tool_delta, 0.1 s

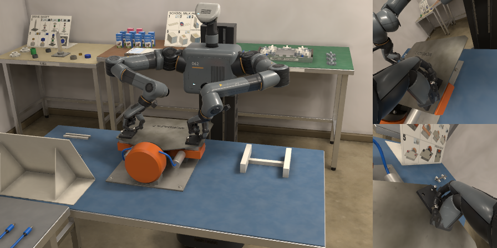R -270 871 1850, -1 100 1, -99 -1 -13, 1, tips 16 32 108, 25 54 109, 6 45 64, -14 42 57. L 31 872 1764, 0 100 0, 66 0 -75, 1, tips 16 -33 107, 25 -55 109, 6 -45 63, -14 -43 56. Base. Camera 990, -1 41 91, 100 3 0

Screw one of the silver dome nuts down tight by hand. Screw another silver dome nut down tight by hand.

R499501499500499502499t503509496i499493496m500500500r500499501 L500500500500500500499t503491496i499510495m500500501r500500500 B500500500
